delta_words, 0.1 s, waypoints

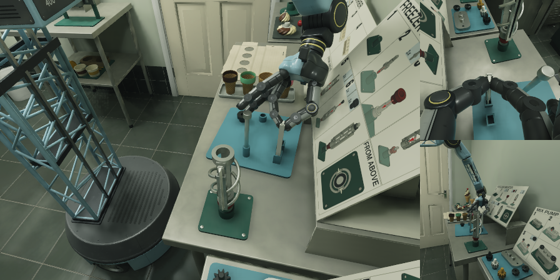R 151 433 486, -41 61 -67, -85 0 52, 0, tips 0 -12 175, 30 108 169, 0 8 177, -30 108 169. Camera 588, -6 71 71, 100 8 0

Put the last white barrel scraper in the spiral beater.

R up 16 tipaway 0 open 1t500522489i500495503m500465479r500494504
